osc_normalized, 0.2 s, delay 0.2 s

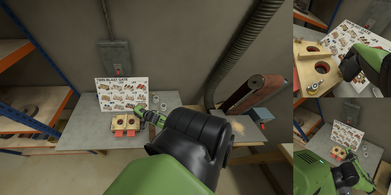R 411 -282 93, 37 5 -93, 92 -15 36, 0, tips 21 44 80, 18 45 123, 6 43 75, -10 40 66. Base. Head -49 52. Camera 100 -56 779, 41 -47 -78, -75 -66 0

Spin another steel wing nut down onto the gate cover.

[-0.009, -0.016, -0.002, 0.004, 0.002, -0.001, 1.00, 0.000, 0.000, 0.000, -0.001, 0.006, 0.002, 0.000, 0.000, 0.000, 0.000, 0.000, 0.000, 0.000, 0.000, 0.000, 0.000, 0.000]
